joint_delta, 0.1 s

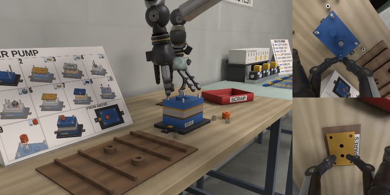R joints 83 19 -124 53 -56 15 -48, 644 -237 70, 0 1 -100, -100 1 0, 24, tips 0 -22 145, 23 103 129, 0 20 147, -23 102 129. L joints 80 22 -102 93 -71 -3 112, 477 55 128, -10 -10 -99, -67 74 -1, 8, tips 0 12 145, 23 -103 128, 0 -14 145, -23 -104 128. Torso joints 926. Base. Camera -32 738 287, 65 -73 -21, -75 -66 -1

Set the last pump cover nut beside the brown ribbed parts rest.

Rt500499500i500500500m500500500r500500500 L505502505509492503505492t500491496i500500500m500511496r500500500
